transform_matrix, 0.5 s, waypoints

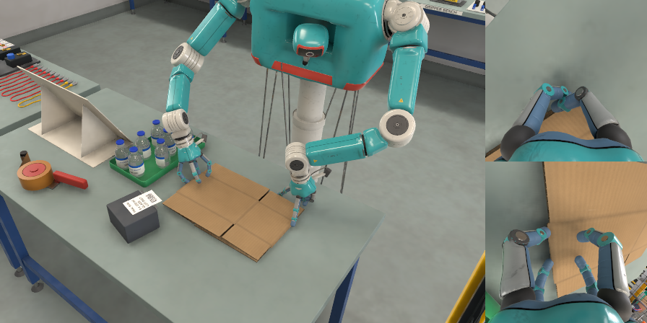R 440 -196 30, 2 40 -91, 74 60 28, 54, tips 0 -39 123, 30 0 122, 0 29 122, -40 0 123. L 337 166 10, -20 16 -97, -4 98 17, 65, tips 0 -19 97, -10 0 106, 0 -97 107, -102 0 102. Base. Camera 1311 533 969, -67 -42 -61, -54 84 1
right matrix: -0.667 0.745 0.023 0.440 0.688 0.604 0.403 -0.196 0.286 0.284 -0.915 0.030; gripper: 0.054; thumb: 0.000 -0.039 0.123; index: 0.030 0.000 0.122; middle: 0.000 0.029 0.122; ring: -0.040 0.000 0.123
left matrix: -0.978 -0.044 -0.202 0.337 -0.077 0.984 0.161 0.166 0.192 0.173 -0.966 0.010; gripper: 0.065; thumb: 0.000 -0.019 0.097; index: -0.010 0.000 0.106; middle: 0.000 -0.097 0.107; ring: -0.102 0.000 0.102
base: 0.000 0.000 0.000

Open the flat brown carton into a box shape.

right matrix: -0.666 0.746 0.020 0.440 0.683 0.599 0.418 -0.189 0.299 0.292 -0.908 0.032; gripper: 0.060; thumb: 0.000 -0.038 0.123; index: 0.036 0.000 0.123; middle: 0.000 0.035 0.123; ring: -0.039 0.000 0.123
left matrix: -0.977 -0.031 -0.210 0.336 -0.067 0.984 0.167 0.158 0.201 0.177 -0.963 0.007; thumb: 0.000 -0.019 0.098; index: -0.011 0.000 0.104; middle: 0.000 -0.098 0.107; ring: -0.100 0.000 0.105
